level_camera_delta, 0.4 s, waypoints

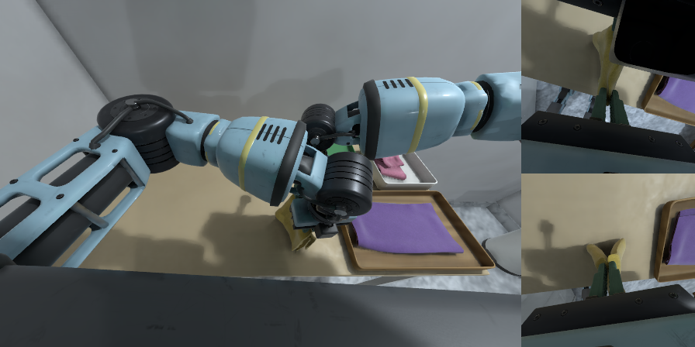R 109 413 257, 0 100 -9, 100 0 8, 6. L 117 412 161, -1 100 9, 100 0 9, 8. Base. Head 3 52. Camera 563, 0 78 62, 100 0 0

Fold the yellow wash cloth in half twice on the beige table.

R522500503500500500499 L522500502500500500498 B500500500
